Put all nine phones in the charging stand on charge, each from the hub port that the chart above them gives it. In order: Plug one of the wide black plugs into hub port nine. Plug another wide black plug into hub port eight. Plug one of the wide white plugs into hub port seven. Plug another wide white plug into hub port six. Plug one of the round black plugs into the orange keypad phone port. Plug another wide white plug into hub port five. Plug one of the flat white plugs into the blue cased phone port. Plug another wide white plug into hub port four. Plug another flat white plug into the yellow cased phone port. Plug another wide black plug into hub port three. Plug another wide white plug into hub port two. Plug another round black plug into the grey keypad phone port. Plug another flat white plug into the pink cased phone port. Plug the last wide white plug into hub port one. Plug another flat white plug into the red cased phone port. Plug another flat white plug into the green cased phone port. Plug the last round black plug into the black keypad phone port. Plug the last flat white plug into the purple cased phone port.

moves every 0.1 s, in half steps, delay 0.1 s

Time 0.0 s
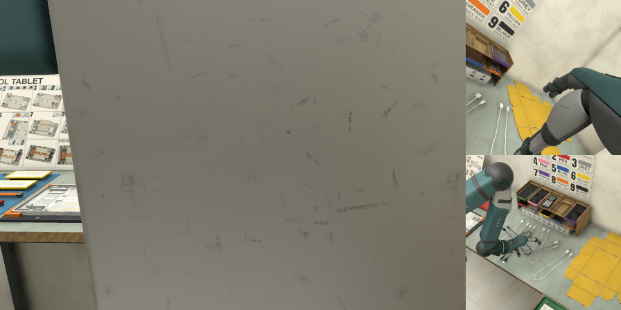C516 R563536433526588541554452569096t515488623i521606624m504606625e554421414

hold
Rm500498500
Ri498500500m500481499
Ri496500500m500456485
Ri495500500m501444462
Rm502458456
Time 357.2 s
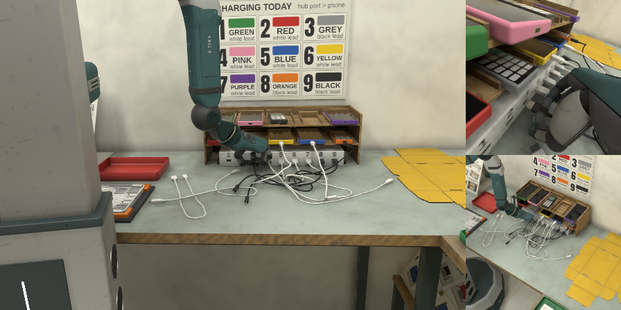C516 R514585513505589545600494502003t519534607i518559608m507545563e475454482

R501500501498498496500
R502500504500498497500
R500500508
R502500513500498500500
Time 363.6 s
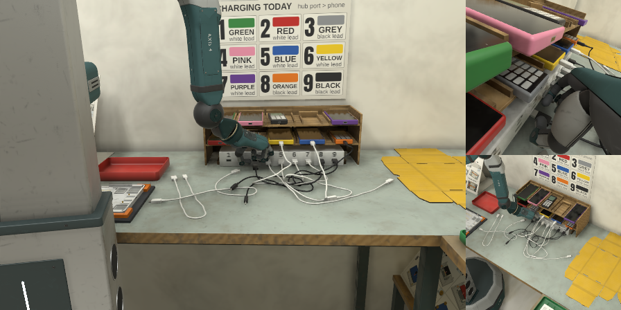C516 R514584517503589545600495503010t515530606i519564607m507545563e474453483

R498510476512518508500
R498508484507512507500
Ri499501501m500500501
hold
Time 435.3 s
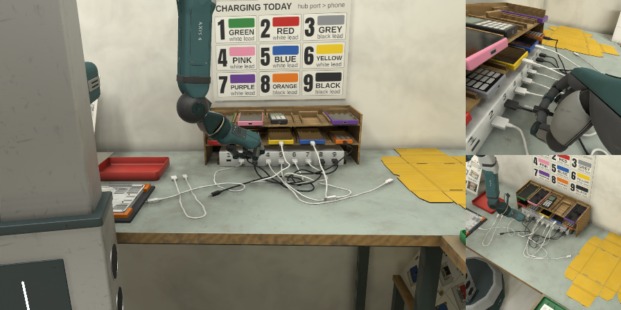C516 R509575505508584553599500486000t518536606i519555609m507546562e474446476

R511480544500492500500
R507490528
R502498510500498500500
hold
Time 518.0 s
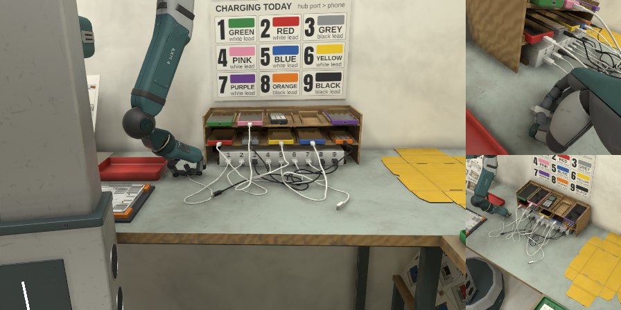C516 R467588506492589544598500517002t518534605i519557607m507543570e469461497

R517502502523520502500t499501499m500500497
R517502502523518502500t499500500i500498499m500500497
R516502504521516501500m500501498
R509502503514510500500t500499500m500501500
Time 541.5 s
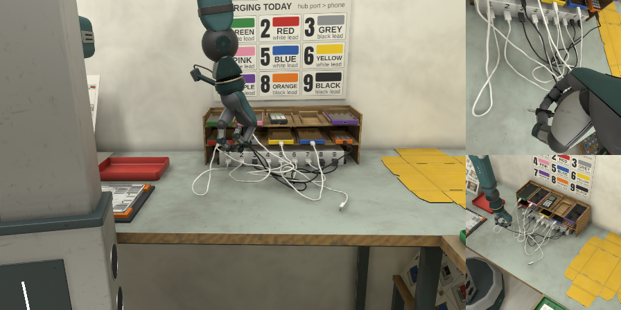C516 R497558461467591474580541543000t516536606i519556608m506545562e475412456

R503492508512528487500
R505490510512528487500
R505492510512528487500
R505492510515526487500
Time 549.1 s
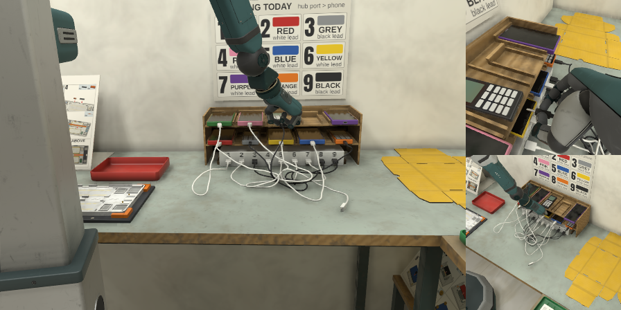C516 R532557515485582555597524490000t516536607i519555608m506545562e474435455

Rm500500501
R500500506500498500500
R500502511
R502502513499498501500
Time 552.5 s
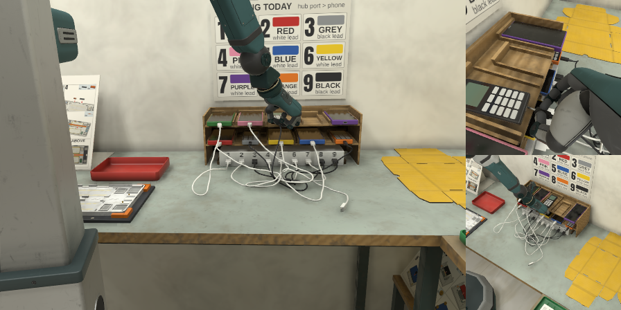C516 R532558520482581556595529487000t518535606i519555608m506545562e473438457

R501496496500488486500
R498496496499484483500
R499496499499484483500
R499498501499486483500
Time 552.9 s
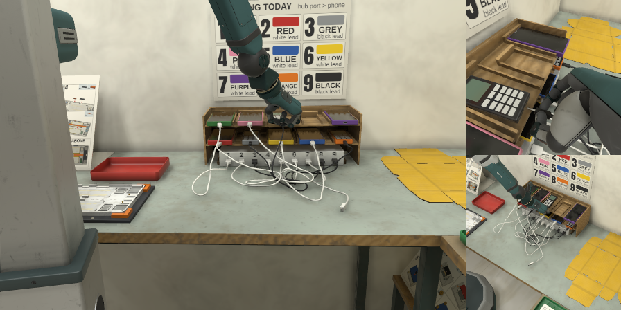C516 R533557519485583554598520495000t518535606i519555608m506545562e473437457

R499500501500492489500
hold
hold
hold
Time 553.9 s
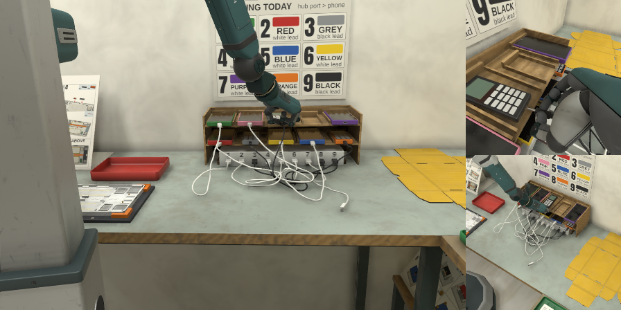C516 R533557519490582556599512499000t518535606i519555608m506545562e473437457

hold
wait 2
R501500501
hold
R501502501
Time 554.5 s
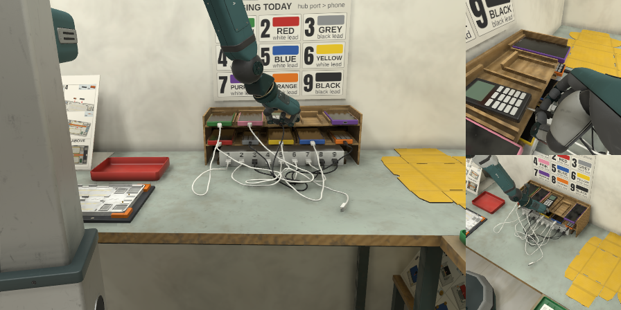C516 R533557520492581558599512498000t518535606i519555608m506545562e473438457

hold
R500500503
Rt500510495i502491494
R500500503
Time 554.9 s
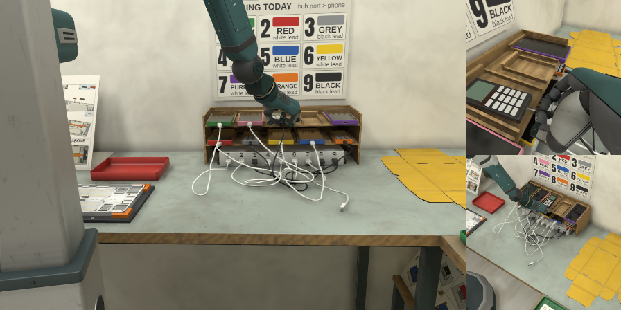C516 R533557520491581558599512498000t518535606i519555608m506545562e473438457

R500500503
R502500504
R502500504
R500500503
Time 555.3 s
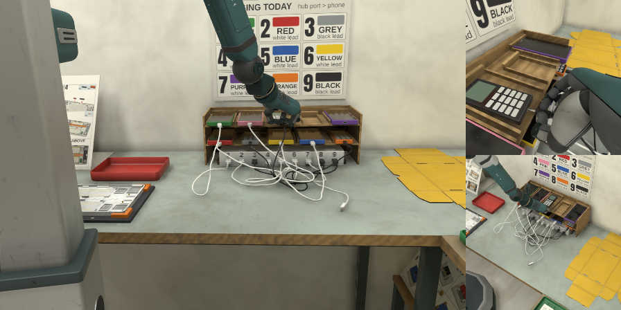C516 R533557521491581558599512498000t517536606i519555608m506545562e473439457

hold
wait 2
R499498501500500500500
hold
R499500501
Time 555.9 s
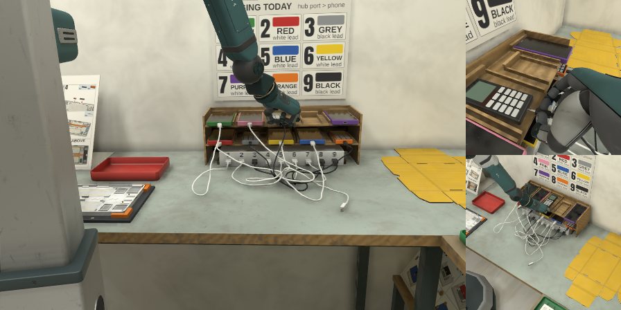C516 R533557521491581558599512498000t517536606i519555608m506545562e473439458

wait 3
R499500501
hold
R499500501
R497500503500500500500
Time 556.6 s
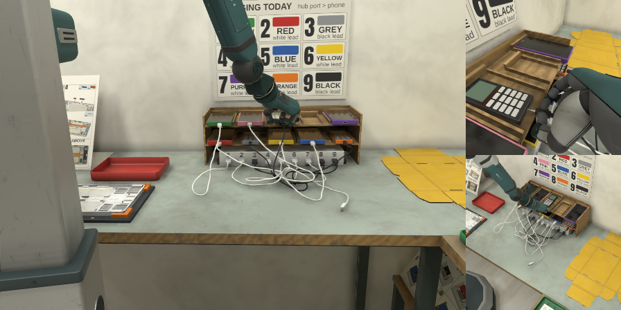C516 R533557521491581559599512498000t517536606i519555608m506545562e473439458

R499500504
hold
hold
hold
R501500501499500501500
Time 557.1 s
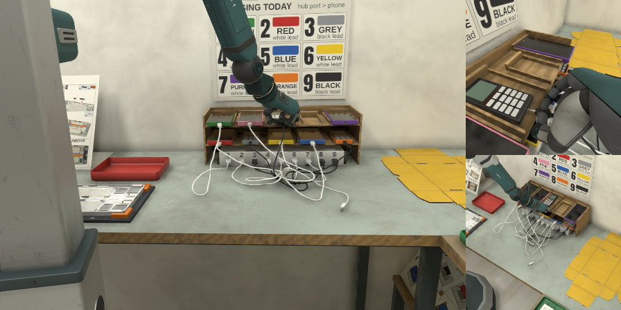C516 R533557522491581559599513498000t517536606i519555608m506545562e473439458

R503500503497500506500
R502498504495502509500
R502498504495502509500
R504498504496504510500
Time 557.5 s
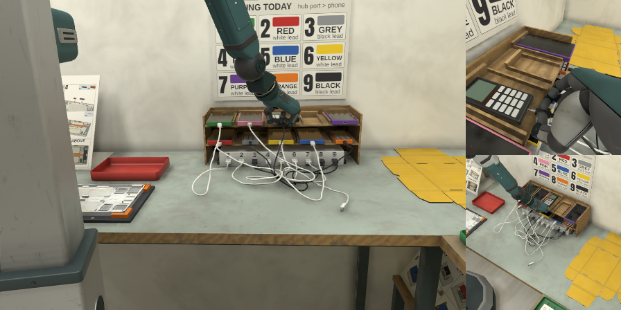C516 R533557522488582557599517497000t516536606i519555608m506545562e473439458

R503498503496504510500
R504498504496504507500
R503500506497502506500
R502500504499502504500
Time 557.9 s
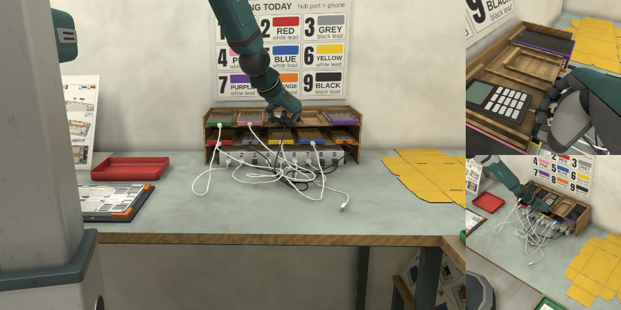C516 R533557523484582555597523494000t516536606i519555608m506545562e473439458

R500500500500500500500t501511494i501489493
Rt502512493i502488492
R500500503t502513493
Ri499489493
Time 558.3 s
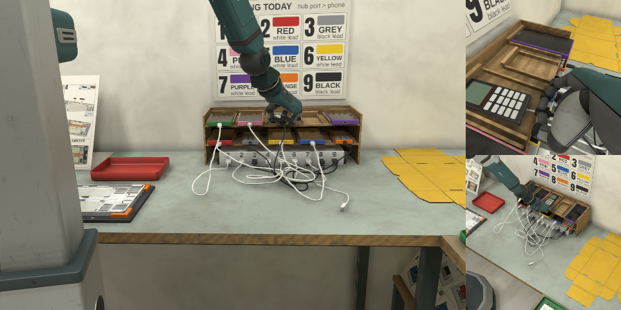C516 R534557523484582555597523493000t516536606i521554608m506545562e473439458

hold
hold
Rt503511495i502490494
R499500504t503510495i501491494
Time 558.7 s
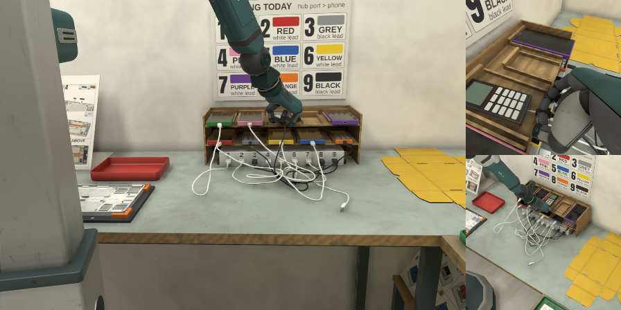C516 R533557523484582555597523493000t515536606i520555608m506545562e473439458

R499500507t502511495i500490494
R499502510t502514493i498490493
R499502507t502512494i500491494
R501500501t503515492i501488492
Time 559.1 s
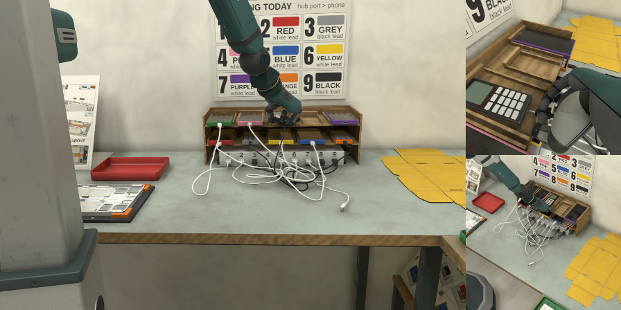C516 R533557523484582555597524493000t516535607i521554608m506545562e473439458

R501500501t503515491i501487491
Ri503486490
hold
hold
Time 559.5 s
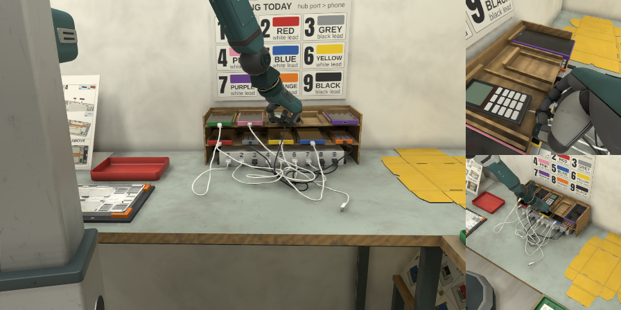C516 R533557523484582555597523493000t515536606i519555608m506545562e473439458

hold
Rt504517490i503485489
Rt503515492i502487491
Rt503511495i502490494m500500499
Rt503510495i502491494
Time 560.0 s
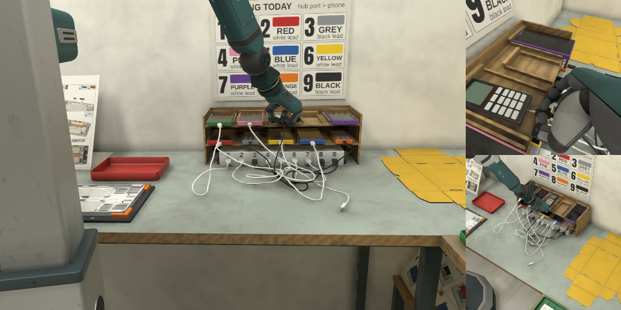C516 R533557523484582555597523493000t516536606i519555608m506545562e473439458

Rt502510494
Rt502512493i499490493m500500501
Rt502510494i496492495m500500501
Rt503512493i498492494
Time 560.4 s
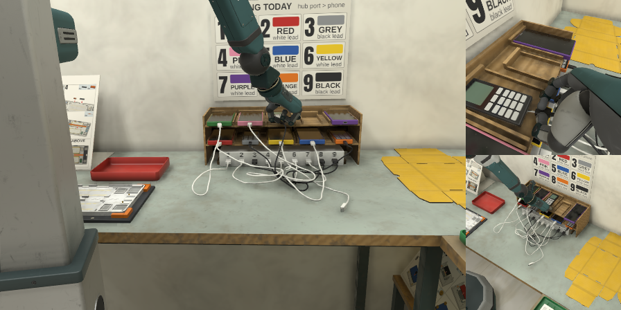C516 R533556523484582555597523494000t516535607i520554608m506545562e473439458

Ri502490494
Rt503511494i502491494
Rt503513493i502489493
Rt504514492
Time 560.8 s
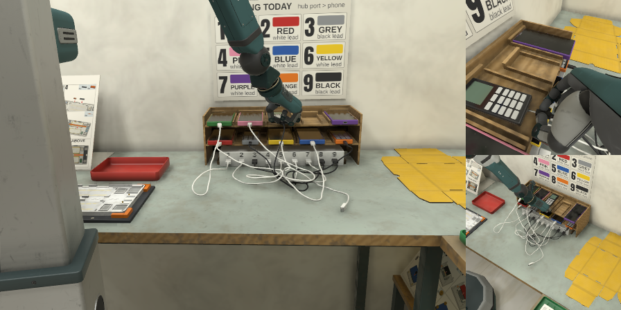C516 R533557523484582555597523493000t516535607i519555608m506545562e473439458

R497500500497498500500t503511494i501491494
R501500501500500500500t503513493i500490493
R503502503499500501500t502514492i500489492
R501500501
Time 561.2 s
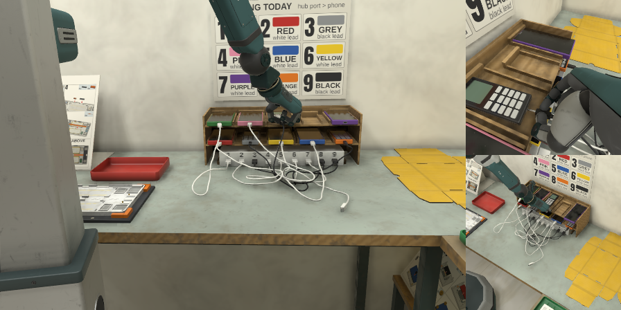C516 R533557523484582554597523494000t517535607i519555608m506545563e473439458

hold
hold
hold
Rt503514492i500487492
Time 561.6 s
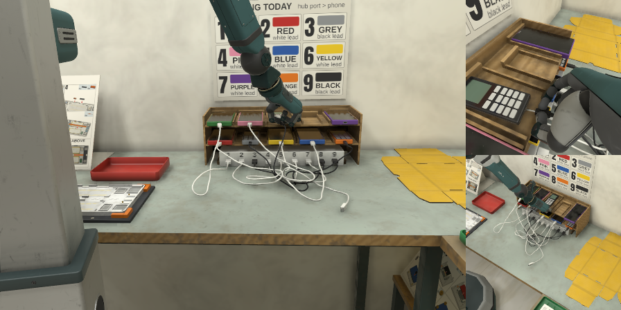C516 R533557522483583554597524493000t517536606i521555608m506545563e473439458

Rt503517490i501485490
R500498503499498499500t504519488i502483488
R497500497t504518489i502484489
R497500494t504514492i502487492m500500499
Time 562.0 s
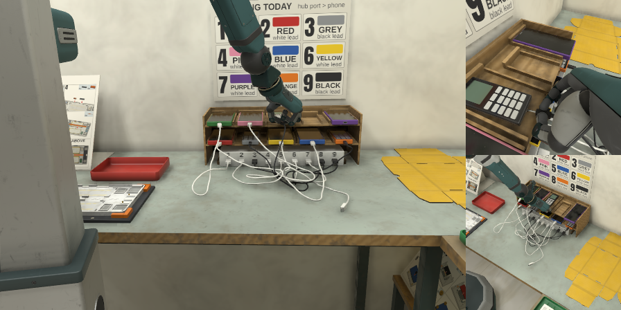C516 R533557523483583553597524494000t516536607i519555609m506545563e473439458

R498498496t504510494i502490494
hold
Rt503510494
Rm500500501
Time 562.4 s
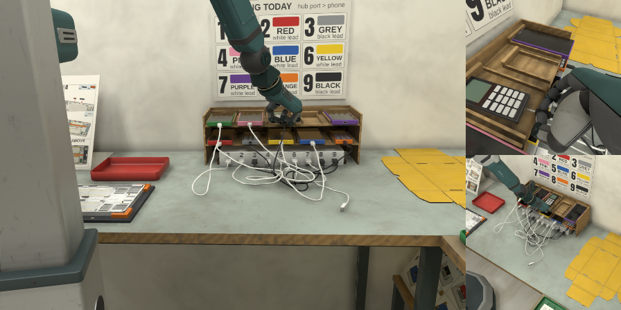C516 R533557522483583553597523494000t517536607i519555609m506545562e473438458

hold
hold
hold
hold
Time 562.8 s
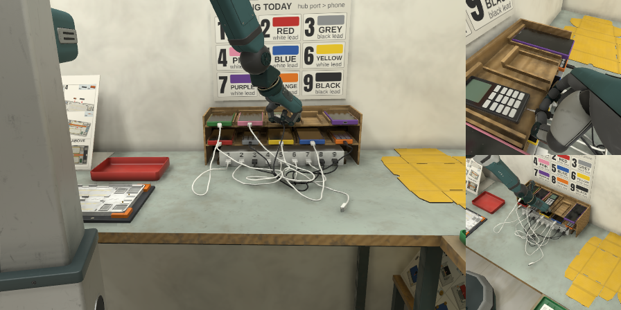C516 R533557522483583553597524494000t517536606i519555608m506545563e473438458

hold
hold
hold
hold
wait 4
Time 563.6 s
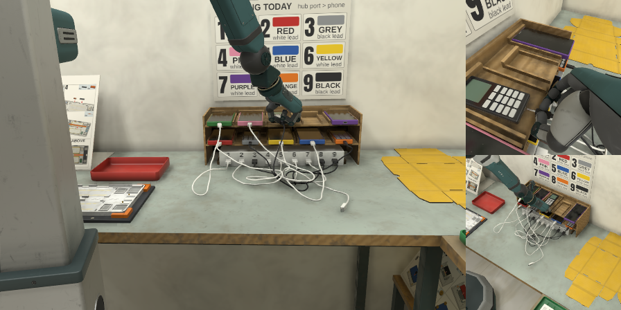C516 R533557522483583553597524494000t517536606i519555608m506545563e473438458

hold
hold
hold
hold
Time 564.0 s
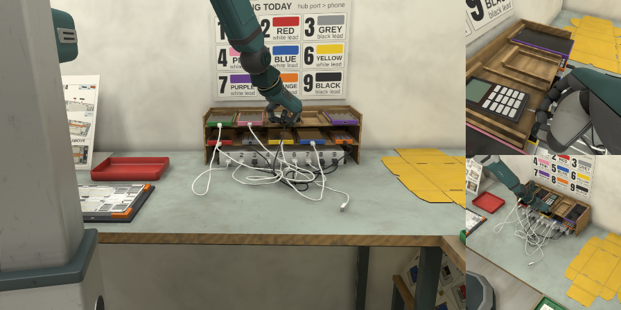C516 R533557522483583553597524494000t517536606i519554608m506545563e473438458

R500502500504498493500
R501504499509496484500
R501504499511494480500
R500502500511496483500
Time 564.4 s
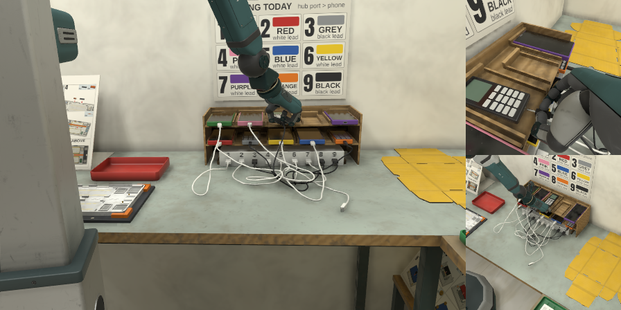C516 R533557522487582556598518496000t517536606i519554608m506545563e473438458

R499502501507498490500t501511494
Rt502512494i502490494
hold
Rt502510495i502491495
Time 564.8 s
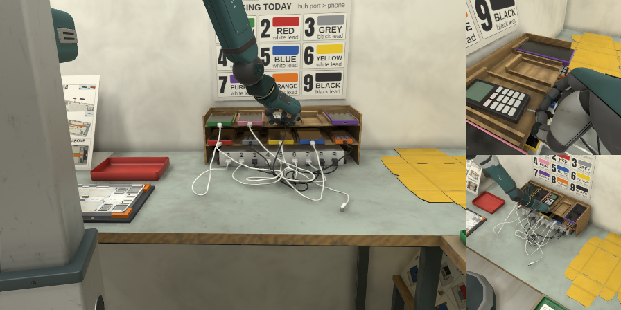C516 R534557522493580559600510499000t517536606i519555608m506545563e473440458

Rt501510495
hold
hold
hold
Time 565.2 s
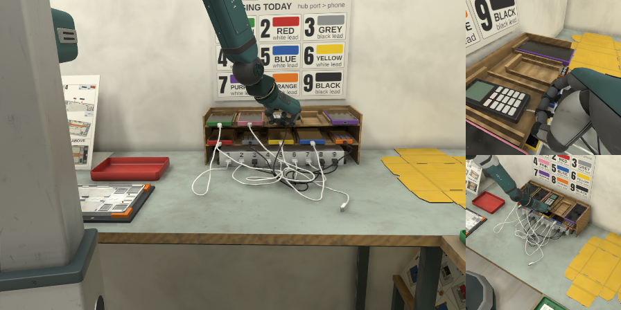C516 R534557522493580559599510499000t517536606i521554608m506545563e473440458

hold
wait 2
R501502501
R503502503
Rt502511494i499490494
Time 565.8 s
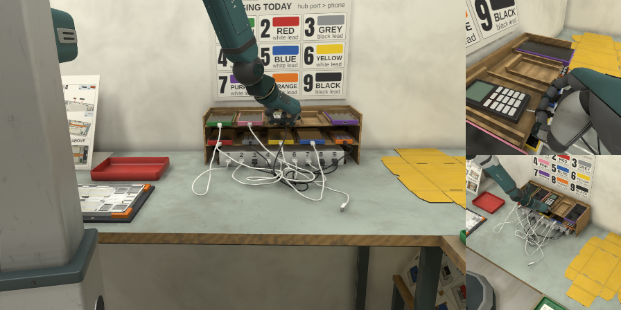C516 R534557522493580559599510499000t517536606i521555608m506545563e473440458

R502502504t502513493i500488493
R502502504t503515491i501487491
R500502506t504517490i504485489
Rt504519488i504483487
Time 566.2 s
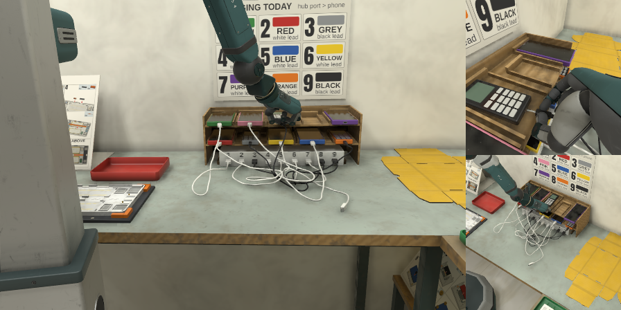C516 R534557523493580559599510499000t516536606i519555609m506545563e473440458

R500502506t504521487i504481486
R499502507
R499502507
R500500500
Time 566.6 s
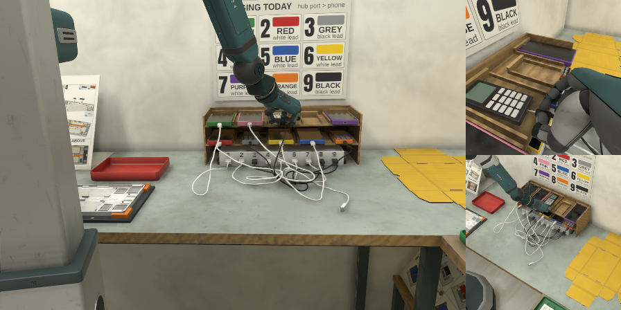C516 R534557523492580560599510499000t516536606i519555609m506545563e473440458

R501502499
hold
hold
hold
hold
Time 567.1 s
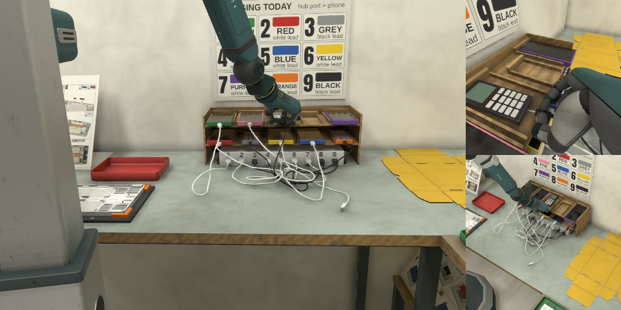C516 R534557523492580559599510499000t516536606i519555609m506545563e473440458

R501502501
R502502504
R500502506
R499502507
hold
R500502508500498500500
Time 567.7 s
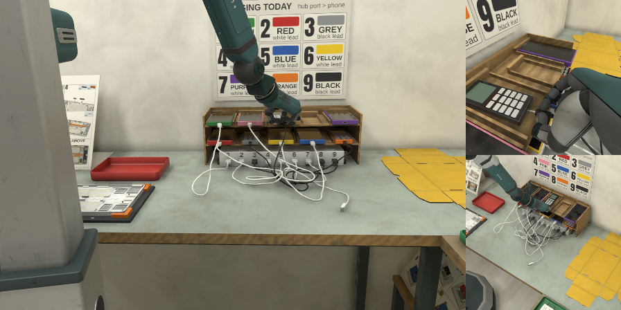C516 R534557523492580560599510499000t516536606i519555609m506545563e473440458

hold
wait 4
R500502503500500500500
R500502497
R498502493
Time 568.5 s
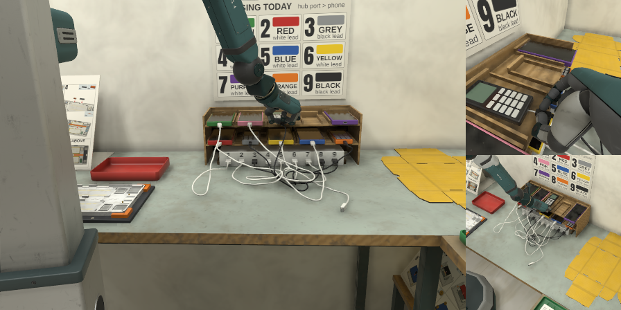C516 R534557523493580560600510499000t516536606i519555609m506545563e473440458

R497502489
R497502483499500499500
R499500475
R501496455497502497500
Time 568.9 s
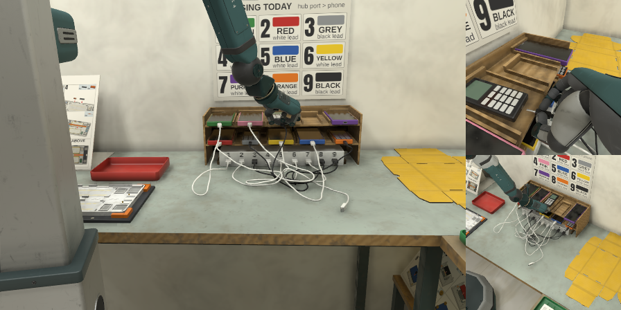C516 R533557520493580559600509499000t516536606i519555609m506545563e474439458

R506490432496504496500t504519488i503482487
R509490415494504495500t504515491i503486490m500500499
R510492408494506495500t503511494i502490493
R511496406496508496500t503512493i502489492
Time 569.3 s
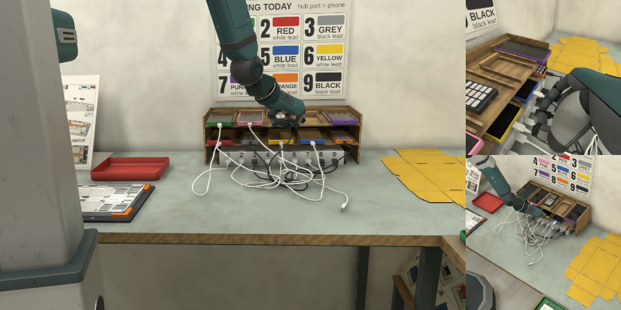C516 R535556507497582557600506496000t516536606i519555609m506545562e476434452

R513498410497510497500t503514492i503487491
R512500423497510500500t503516491i502485490m500500501
R509500440497508500500i503486490
R506500467t503514492i503488491
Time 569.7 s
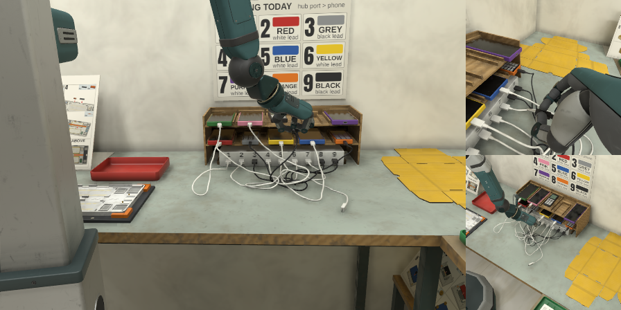C516 R537555487503584554599504488000t517536606i519555609m506545562e480430444

R502500489t502510495i502491494
hold
R501500499500500500500
hold
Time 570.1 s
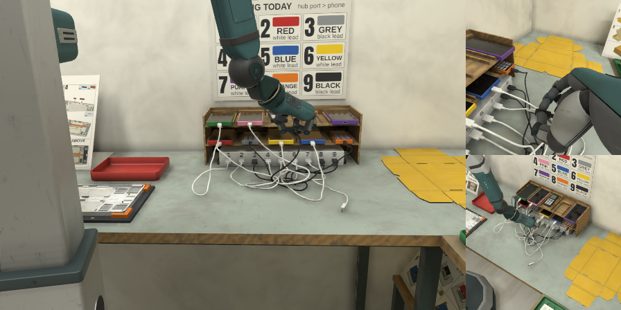C516 R538555484504584554599503487000t517536606i520555609m506545563e480429442

R500500500
B504500500
B516500500
B532500500
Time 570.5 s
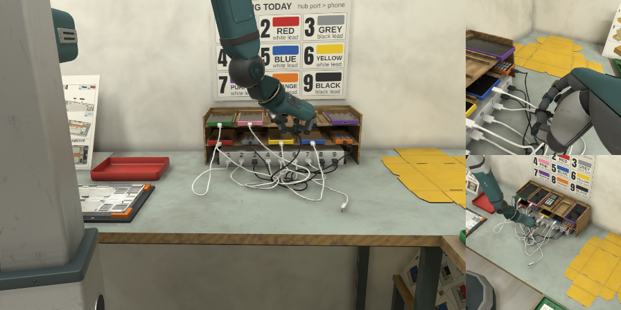C516 R538555485504584554599503487000t517536606i520555609m506545563e480429443

B544500500
B550500500
B550500499
R500500497 B542500499
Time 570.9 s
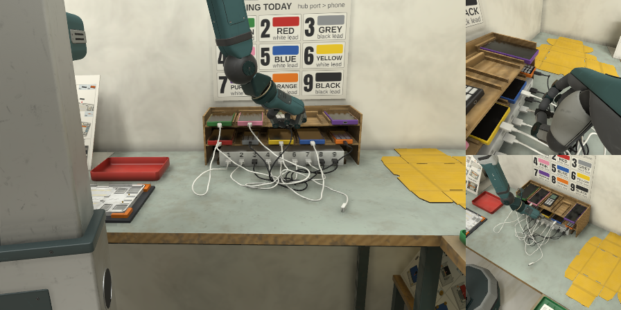C516 R535555502504584554599503487000t517536606i520555609m506545563e478429460

B529500500
B513500500
hold
hold
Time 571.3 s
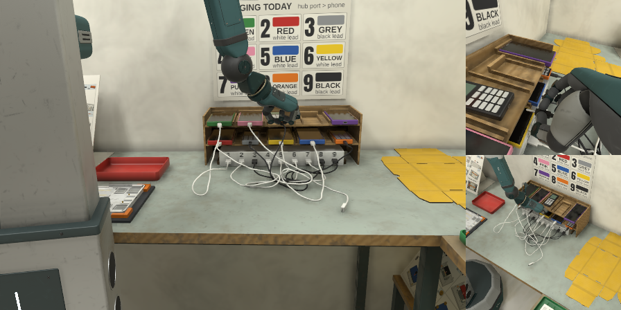C516 R533556515504584553599503487000t517536606i520555609m506545563e476429473

hold
hold
hold
hold
